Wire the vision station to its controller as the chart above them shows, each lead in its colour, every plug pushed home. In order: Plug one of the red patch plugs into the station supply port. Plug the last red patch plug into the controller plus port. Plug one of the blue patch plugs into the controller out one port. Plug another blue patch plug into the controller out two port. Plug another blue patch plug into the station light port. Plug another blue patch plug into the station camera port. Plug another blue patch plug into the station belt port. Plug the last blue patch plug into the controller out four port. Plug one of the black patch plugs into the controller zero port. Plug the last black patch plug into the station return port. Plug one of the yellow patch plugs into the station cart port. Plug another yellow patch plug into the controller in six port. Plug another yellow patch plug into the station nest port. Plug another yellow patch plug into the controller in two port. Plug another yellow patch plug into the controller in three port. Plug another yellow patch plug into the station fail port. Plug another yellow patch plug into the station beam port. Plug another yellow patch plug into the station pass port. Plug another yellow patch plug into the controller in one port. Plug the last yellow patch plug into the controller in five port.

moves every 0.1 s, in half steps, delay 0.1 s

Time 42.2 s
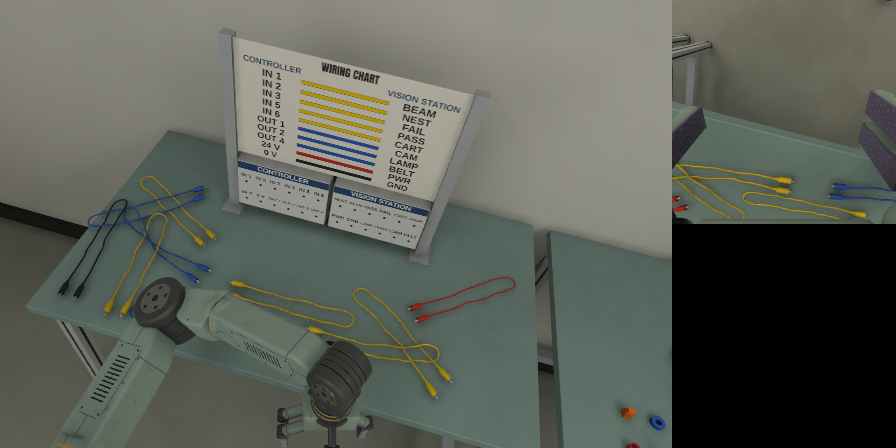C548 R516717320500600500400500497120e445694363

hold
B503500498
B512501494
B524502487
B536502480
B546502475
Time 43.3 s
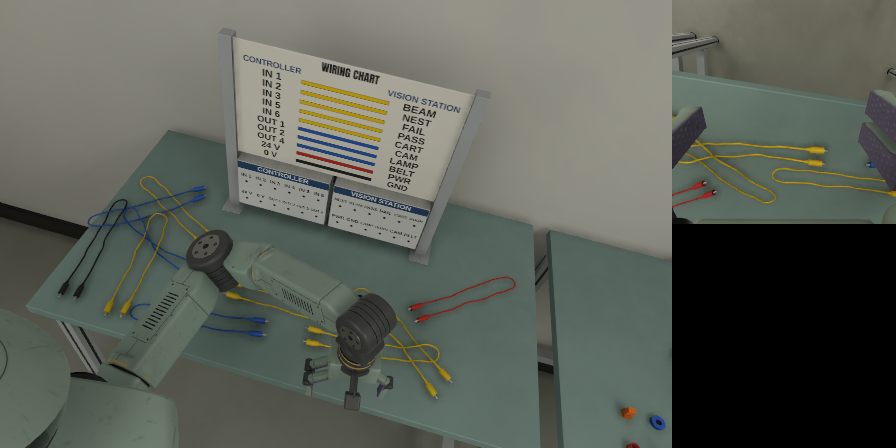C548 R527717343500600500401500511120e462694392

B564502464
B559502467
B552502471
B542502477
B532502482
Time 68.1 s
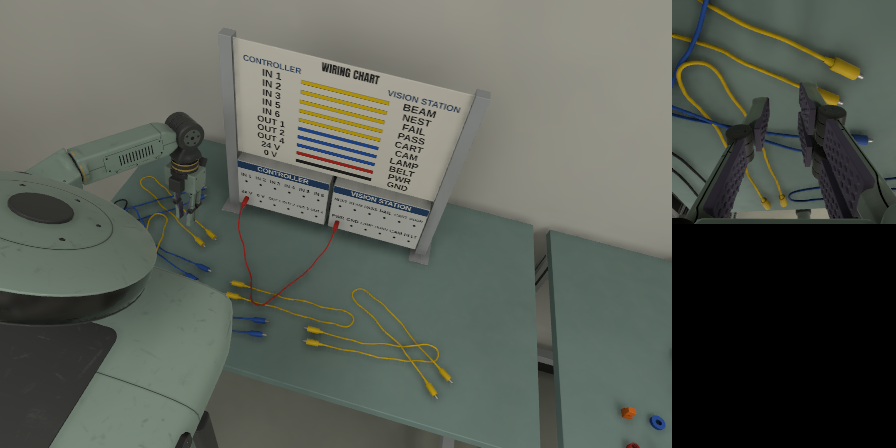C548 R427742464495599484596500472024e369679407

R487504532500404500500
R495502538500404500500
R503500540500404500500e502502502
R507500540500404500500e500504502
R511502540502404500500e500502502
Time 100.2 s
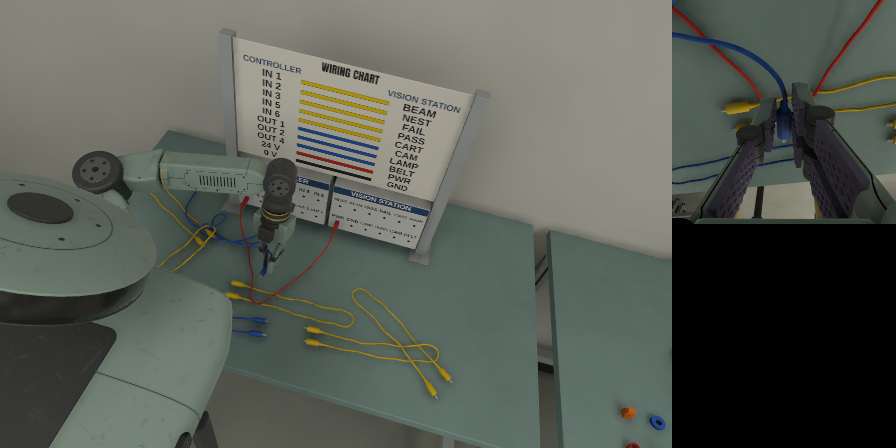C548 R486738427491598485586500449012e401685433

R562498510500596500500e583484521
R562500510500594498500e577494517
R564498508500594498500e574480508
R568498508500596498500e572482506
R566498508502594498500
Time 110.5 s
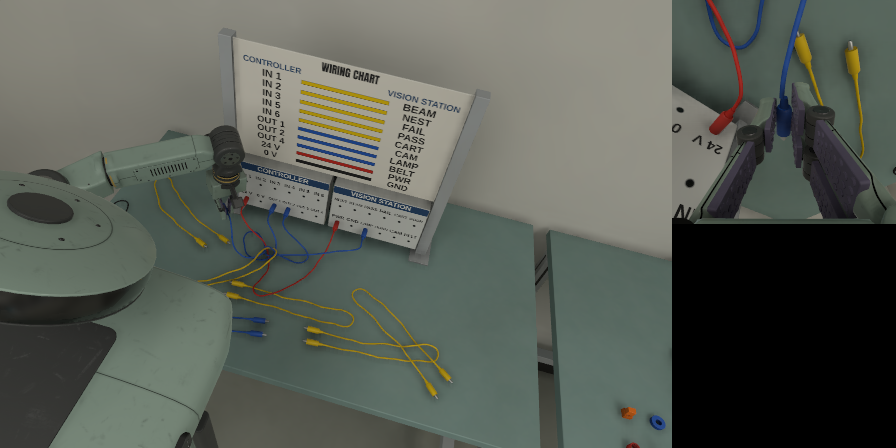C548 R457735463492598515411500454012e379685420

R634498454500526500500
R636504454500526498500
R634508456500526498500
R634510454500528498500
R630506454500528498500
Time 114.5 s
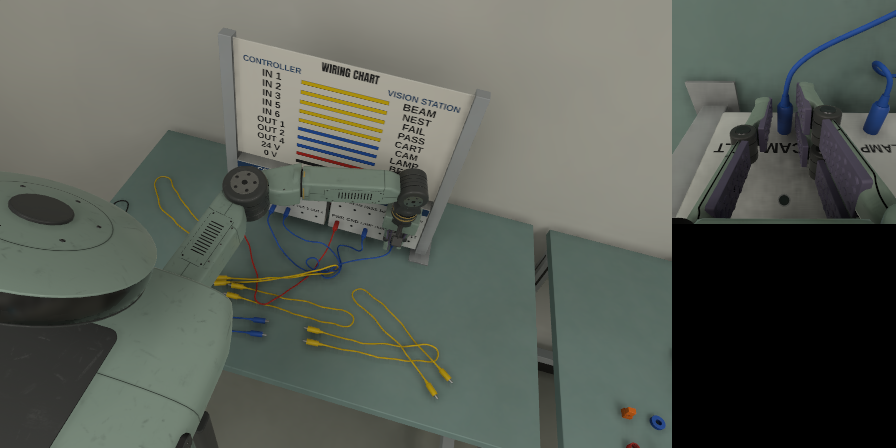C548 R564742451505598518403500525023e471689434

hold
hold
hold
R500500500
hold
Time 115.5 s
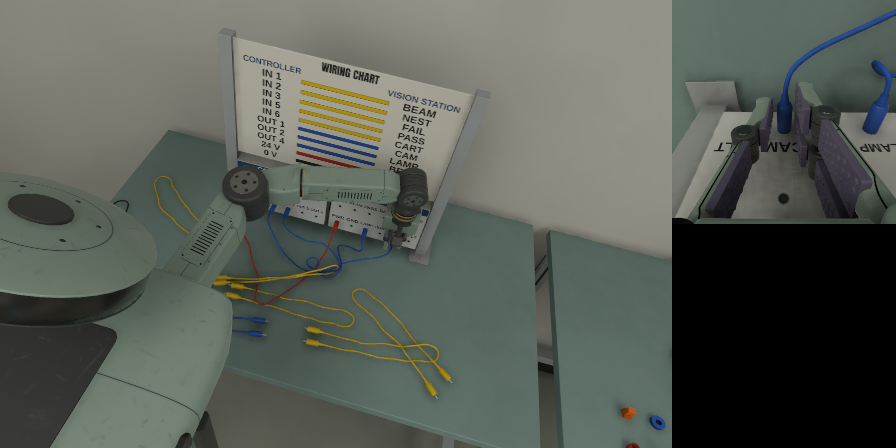C548 R564741451505598518403500525022e471688434

hold
hold
R498490498
R492468492500494500500
R477460483500472500500
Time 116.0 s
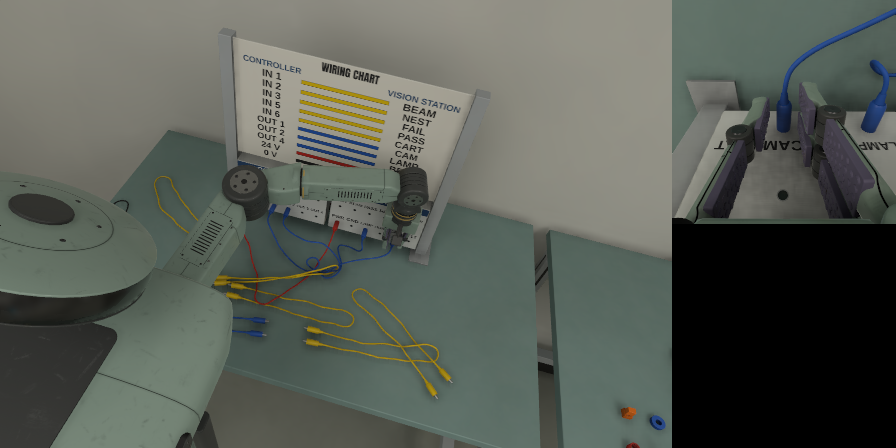C548 R564740451505598518403500525024e471688434

R453472476500440500500
R437490474498416502500
R431500474498406502500
R431504474500404500500
R433506478500406500500
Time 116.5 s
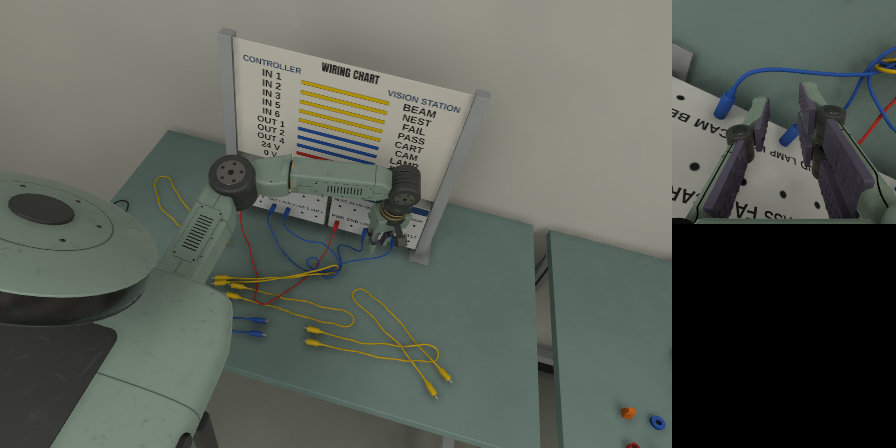C548 R550735445493598517407500463024e465682435

R435504480498404502500
R439502480498404502500
R443502480498406500500
R445504478498406500500
R445506478498404500500
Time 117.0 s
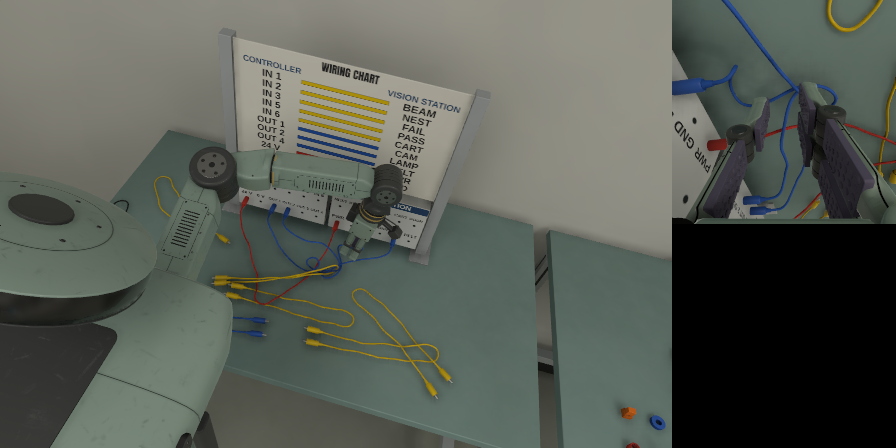C548 R534736439484598506468500405024e455679437

R445506480500404502500
R445504482500406502500
R443502480498404500500
R445504478498406500500
R445504478498406500500e426500500
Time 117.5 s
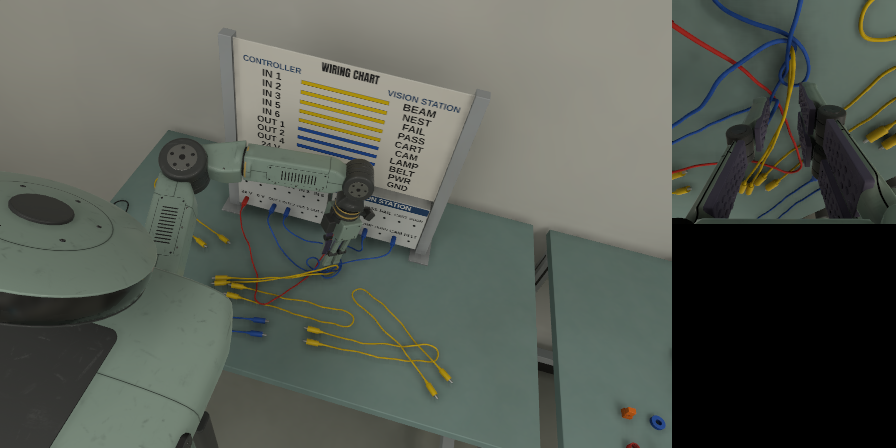C548 R519737434485598491551500414024e440676437

R445504478500404500500e420512499
R445504478500404500500e414520497
R445502478500406500500e414518491
R447500480498406500500e413502481
R443500480498404500500e409502475
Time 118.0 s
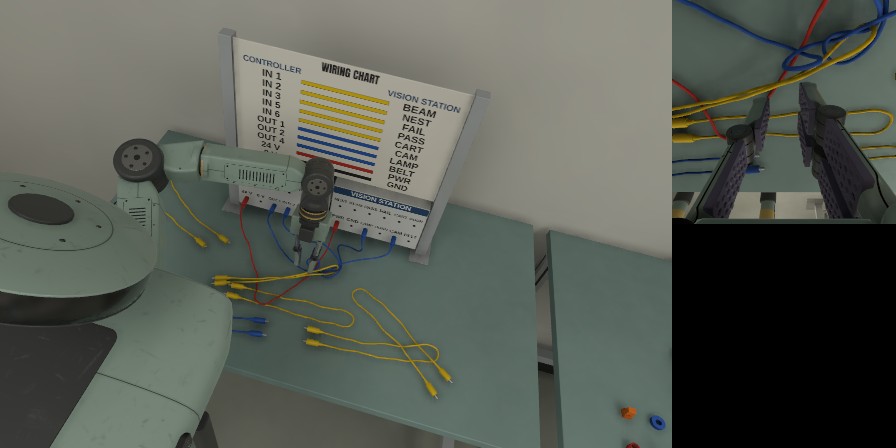C548 R505738429498599483599499483024e418678436

R443500482498408500500e411504469
R441502480498406502500e411494459
R441504478498406502500e415502457
R441504476500408500500e416500449
R439504478500410500500e418484437
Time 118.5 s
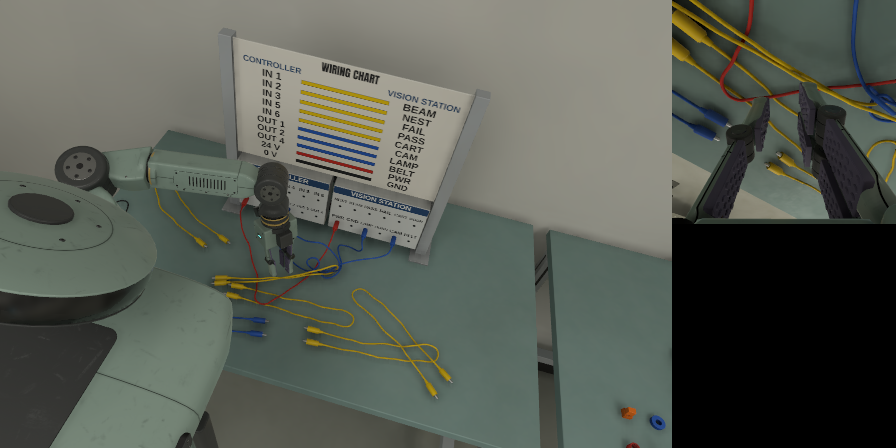C548 R489738423511598487577500564024e394677427

R441504480500416500500e428468430
R448502484498430500500e442470434
R456502489498444500500e456476443
R466502491498458502500e469482457
R478502493498470502500
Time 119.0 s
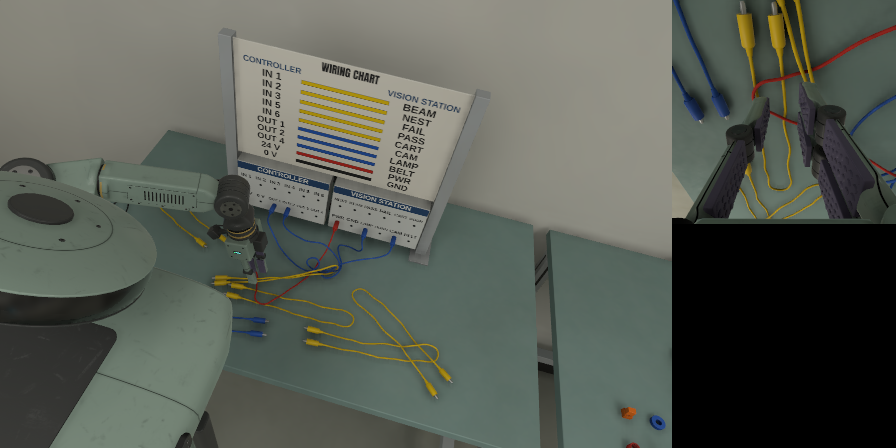C548 R475739419517598497523499597024e376671411

R490502498
R498500500500498500500
hold
R500500500
B496497500
B486490500
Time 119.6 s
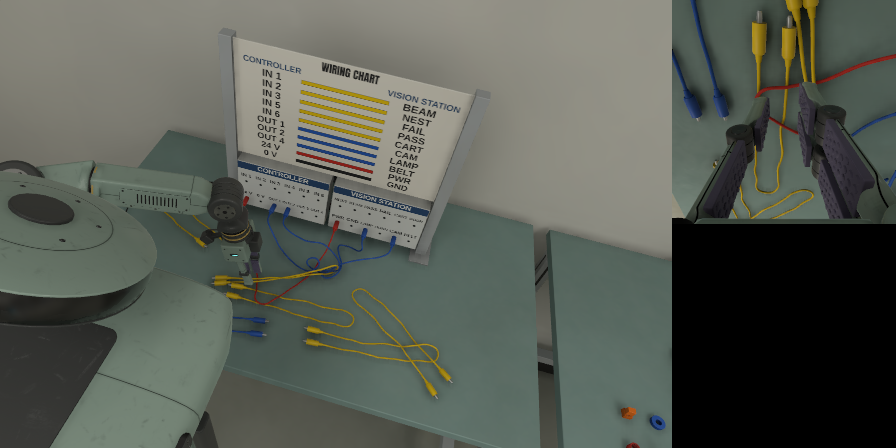C548 R473739418517598498514500599024e374670407

B473480500
B464473500
B462472500
B468477500
B482487500
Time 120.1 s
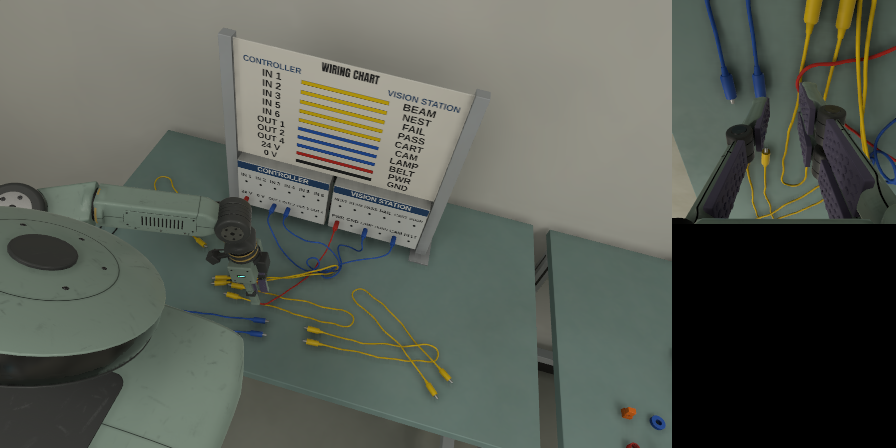C548 R480739402517598498514500599024e380670391

hold
hold
hold
hold
hold
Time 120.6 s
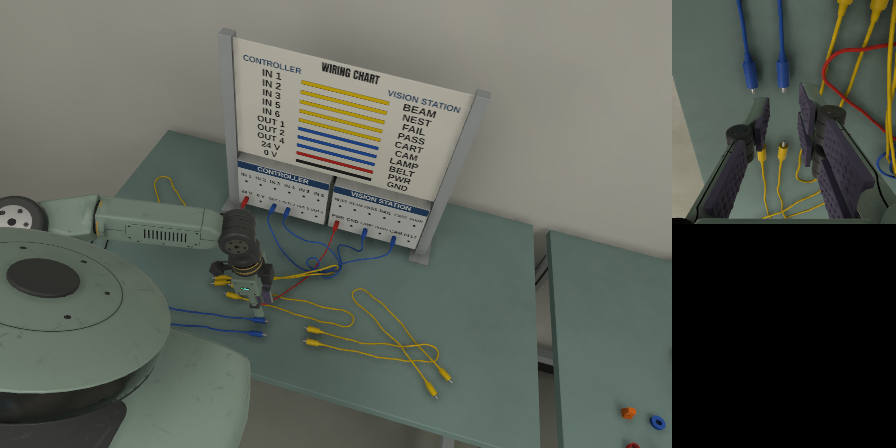C548 R481740398517598498514500599024e382670386

hold
R490520502500498500500
R480542503500496500500
R474556503500494500500
R476560501500494500500
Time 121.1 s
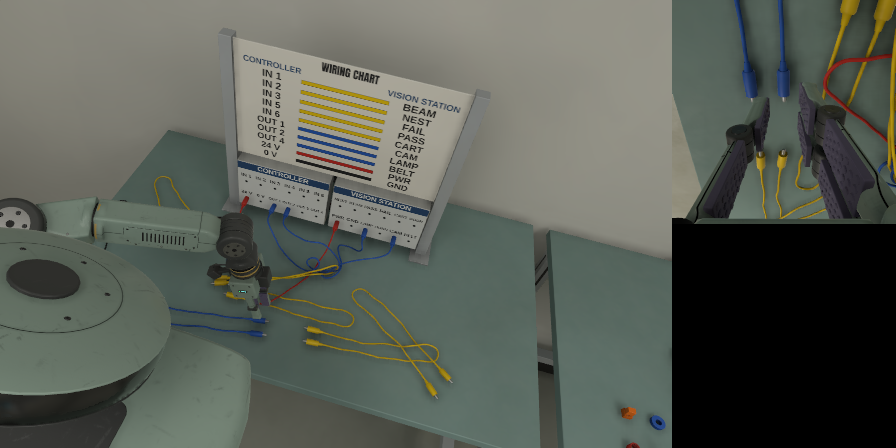C548 R479744398517599498512500599024e380671385

R486548498
R496532498
R500514500
hold
hold
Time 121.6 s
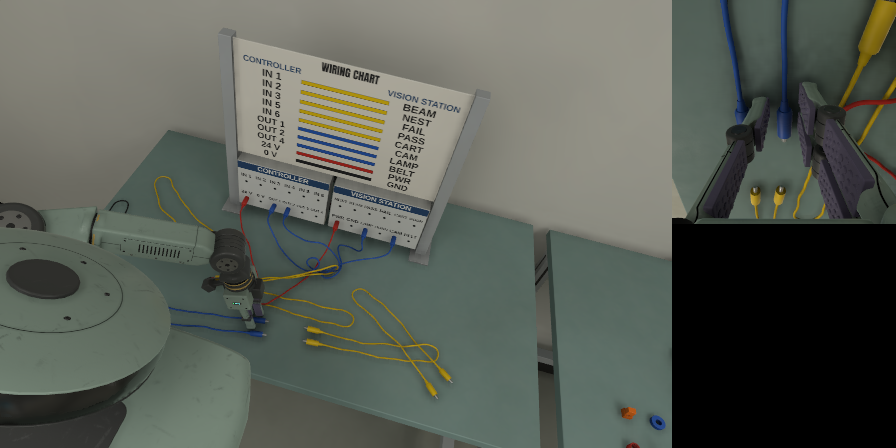C548 R476754398517599498510500600024e379674385

R500502500500500500476
hold
hold
hold
hold
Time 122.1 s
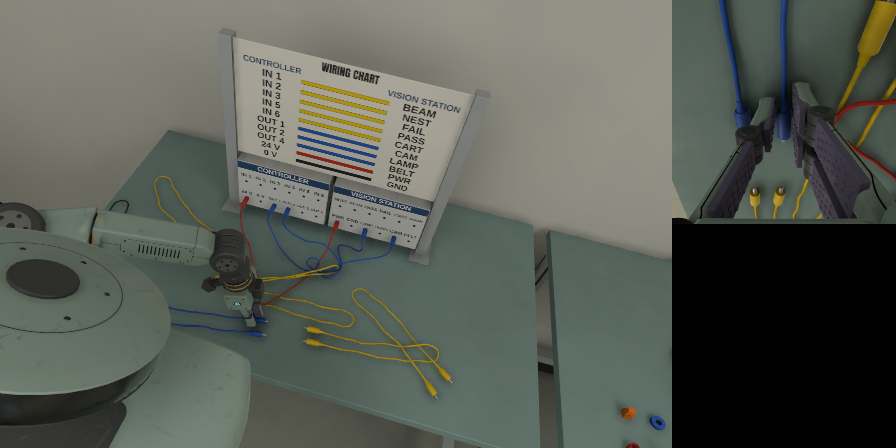C548 R476754398517599499510500600013e379674385

R500500500
hold
hold
R500484500
R500458502
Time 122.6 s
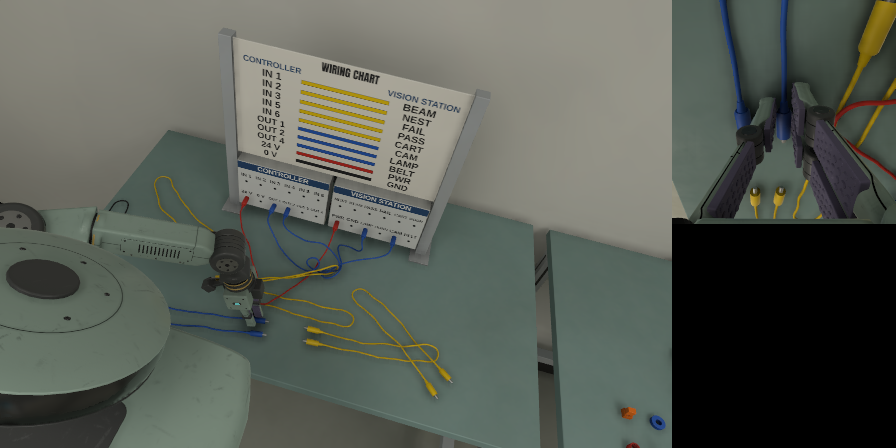C548 R476754398517599498510500600012e379674385

R500436500e499484484
R504430498e498484486
R504444500e502486492
R502472500e502494498
Re502498500
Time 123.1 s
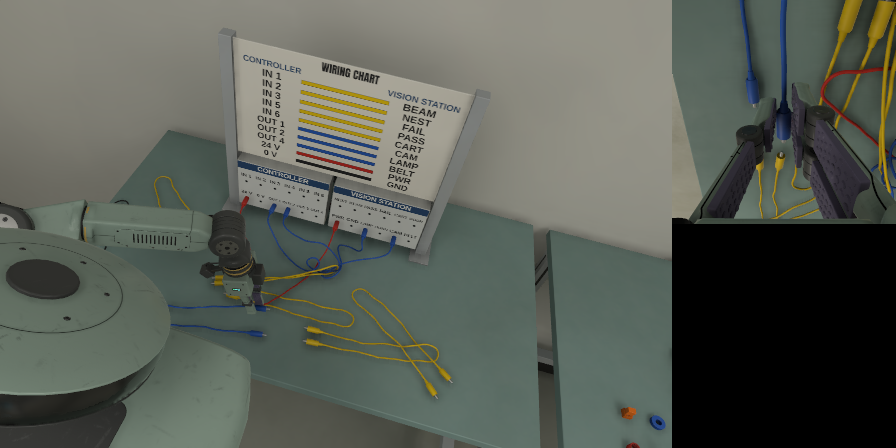C548 R477740398517599499510500600012e378670381

hold
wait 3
R500500504
hold
hold
hold
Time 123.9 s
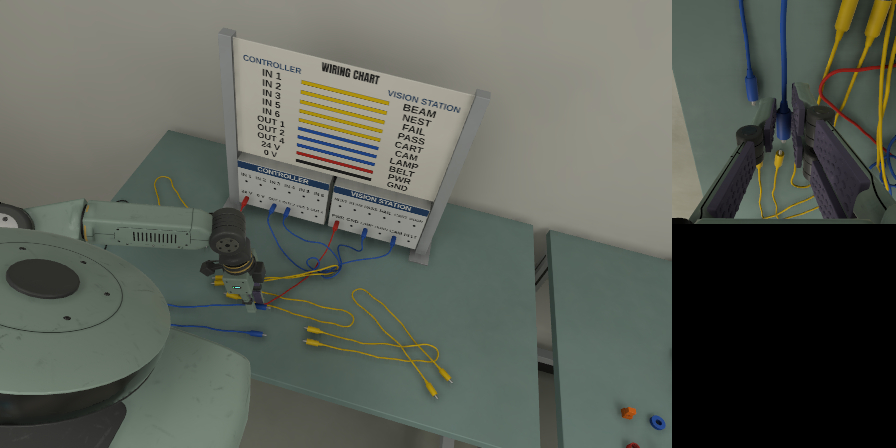C548 R477739398517599498510500600012e378670381

R512478502500522502500
R524454505500546502500
R536434509500568500500e536518555
R540430513500582500500e548522566
R542430513500590500500e562518570
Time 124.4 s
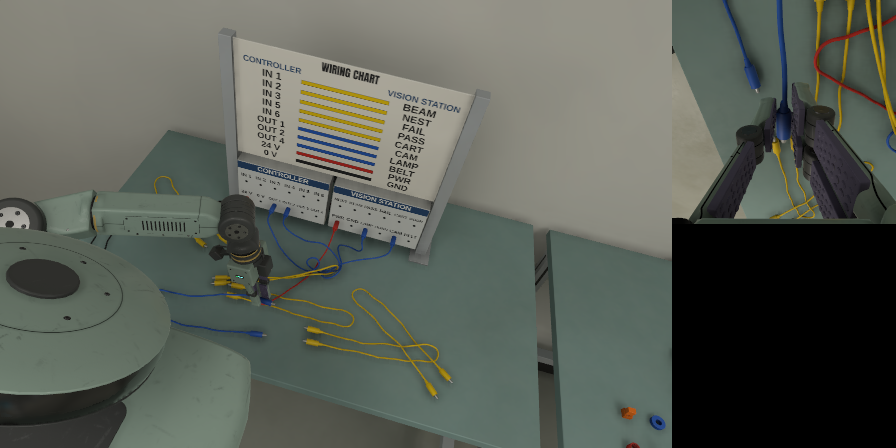C548 R481731399516599494538500592012e383672388

R546432514500594500500e574514570
R552440516500594500500e586512571
R558452516500592500500e598510567
R563462518500592500500e606510562
R567474518500592500500e608514556
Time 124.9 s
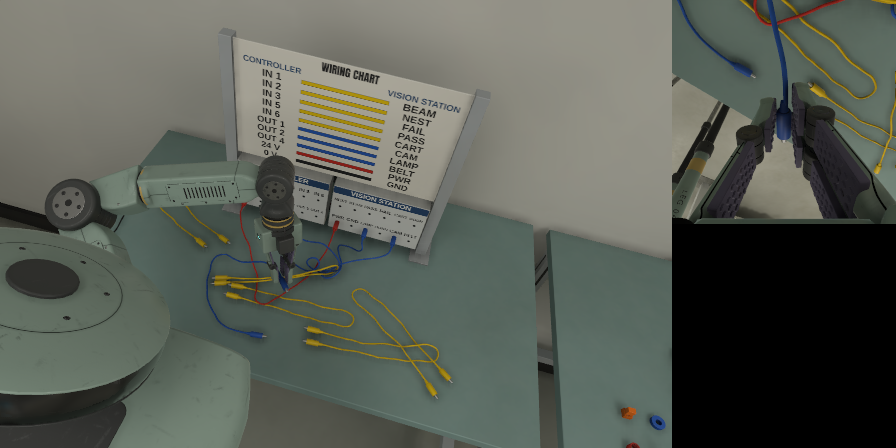C548 R494715403506599484594500534012e402676406

R571488520500594500500e609506544
R573500522502594500500e601490527
R571510522502592500500e597496521
R569514522502590498500e588490511
R565516522502590498500e582496507
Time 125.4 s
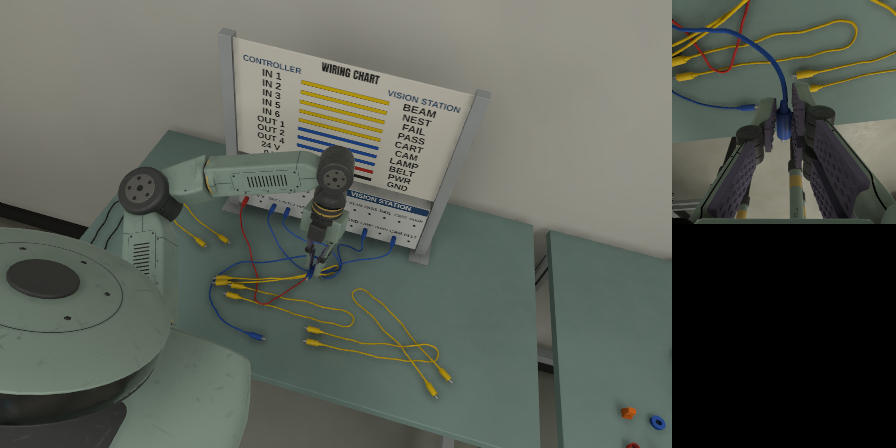C548 R512712409491598484588500452012e431676416

R565514522502592498500e578492501
R563518524500592498500e572492498
R563520524500592498500
R563524524502592498500e562498494
R565528522502594498500e558494490
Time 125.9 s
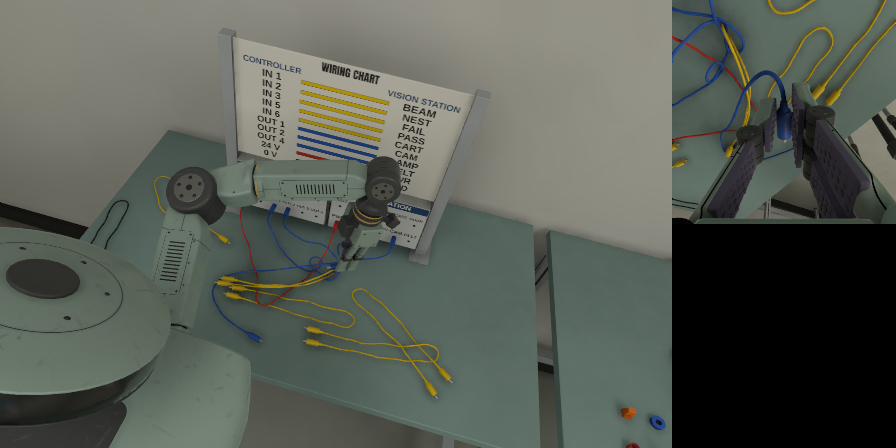C548 R529716414483598495524499403012e451675416

R565528522502592498500
R567530522502592498500
R567534522500592498500
R565538522500594498500
R567540524502594498500
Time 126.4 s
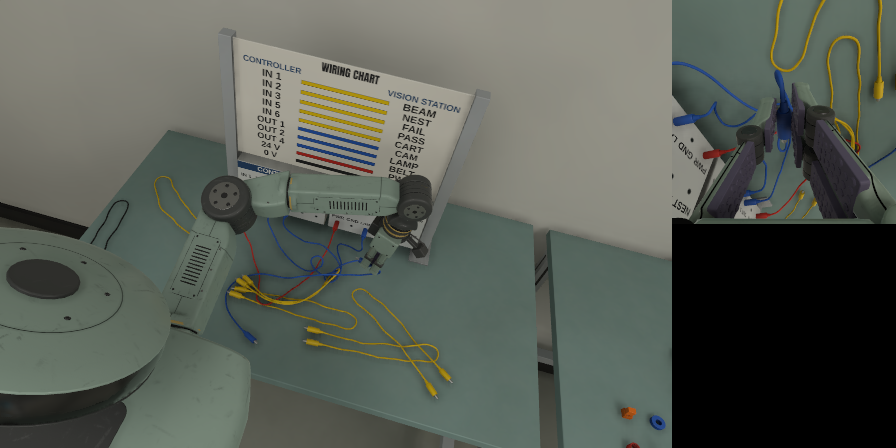C548 R547724420485598509444499417012e467679414

R569540526502592498500
R571544530500592498500
R567548538500594498500
R556548556500590496500
R544544571502580496500
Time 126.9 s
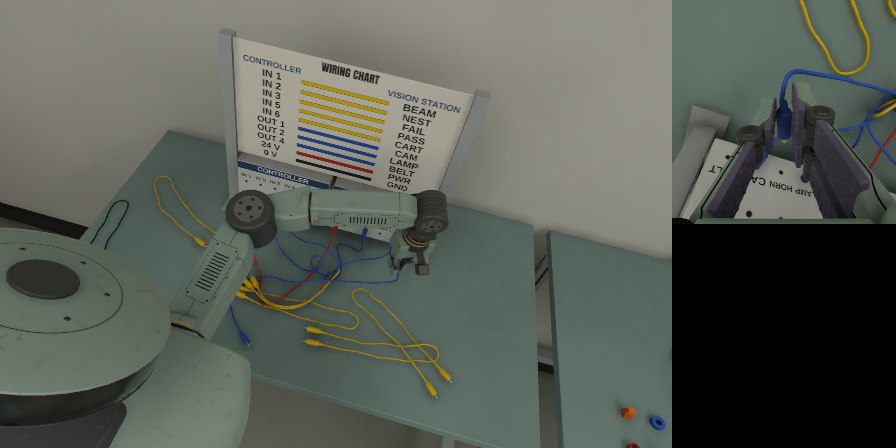C548 R564735427496599516401498487012e477687413

R526530565502548496500
R514518551502520498500
R507506532
R505502520
R504500514
